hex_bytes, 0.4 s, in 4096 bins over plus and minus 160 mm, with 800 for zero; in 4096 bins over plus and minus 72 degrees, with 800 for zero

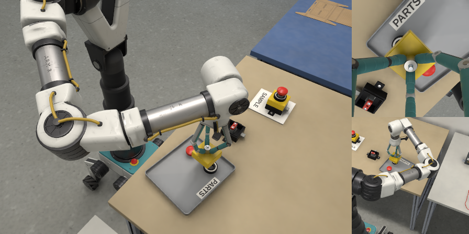R 110 714 497, 0 100 0, -86 0 51, 15, tips 0 -13 198, 12 7 198, -13 8 198. Camera 1677, 1 75 66, 100 -2 0

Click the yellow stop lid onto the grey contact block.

2AE74583D7FE800783E0C800800800800800800800800800
